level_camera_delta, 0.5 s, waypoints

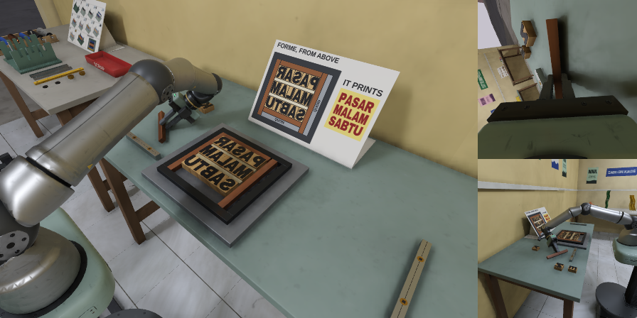R -273 563 845, -78 60 -17, 59 80 13, 16. Base. Camera 587, -1 66 75, 100 1 0

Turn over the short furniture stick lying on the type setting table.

R536499507500500500515
